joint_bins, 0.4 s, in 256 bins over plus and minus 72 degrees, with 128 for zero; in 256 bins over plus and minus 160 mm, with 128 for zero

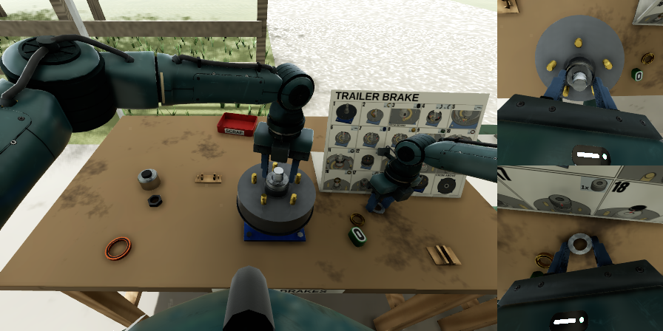R joints 81 56 -106 81 88 -66 11, 489 -372 814, 0 0 -100, 26 -97 0, 42. L joints 99 0 -104 74 103 -79 57, 465 -69 970, 0 0 -100, -26 -97 0, 51. Torso joints 408. Base. Head 0 44. Camera 112 0 1339, 72 0 -70, 0 -100 0

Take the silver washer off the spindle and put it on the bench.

128 128 128 128 128 128 128 83 127 128 128 128 128 128 128 118 128 128 128 128 128 128
